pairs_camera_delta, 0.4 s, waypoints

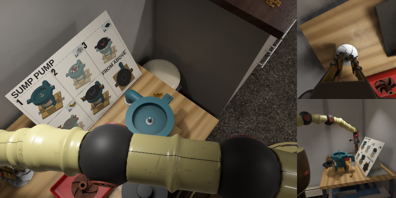R -445 241 887, 1 44 90, 86 -46 22, 24. Camera 942, -1 -44 -90

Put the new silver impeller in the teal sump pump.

position x=+0 y=-13 z=-26 grip=-14
